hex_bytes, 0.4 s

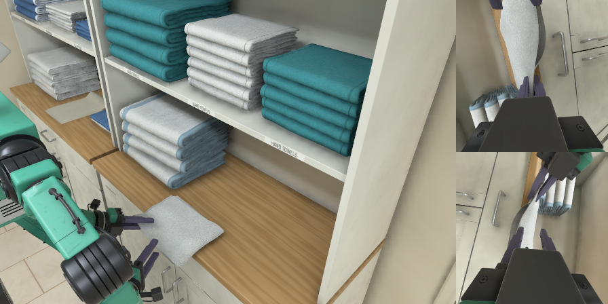R -206 780 688, 25 14 96, 3 -99 14, 36. L -247 798 810, 77 45 45, -39 89 -22, 10. Camera 810, 0 55 84, 100 0 0

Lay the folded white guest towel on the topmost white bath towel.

8127FB8108008008008DB800800800800800800FF5
